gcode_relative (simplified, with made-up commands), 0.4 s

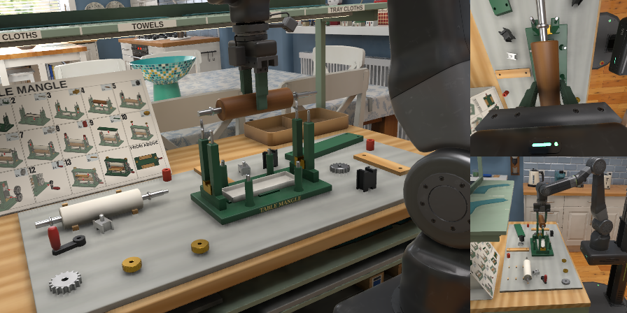R 513 28 1002, 0 0 -100, -100 0 0, 43. Base. Camera -240 480 1184, 84 -44 -32, -49 -87 -7

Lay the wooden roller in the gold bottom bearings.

G91 G1 X0.1 Y-1.7 Z-41.9 A0.0 B0.0 C0.0 S33.4
